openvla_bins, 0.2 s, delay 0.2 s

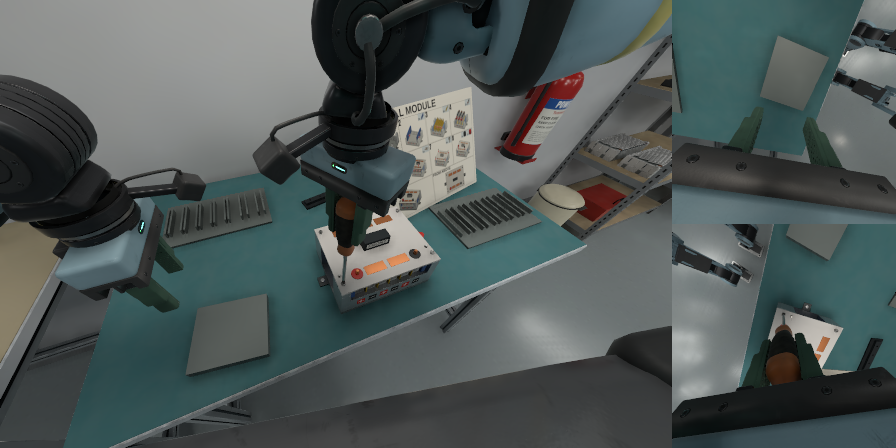R 15 6 305, -3 69 73, -78 -47 41, 29. L -232 83 313, 0 69 73, 35 68 -64, 52. Base. Head -9 47. Camera 478, 0 -68 -73

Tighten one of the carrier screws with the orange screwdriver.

128 123 124 128 120 120 0 128 128 128 128 128 128 121 128 128 128 128 128
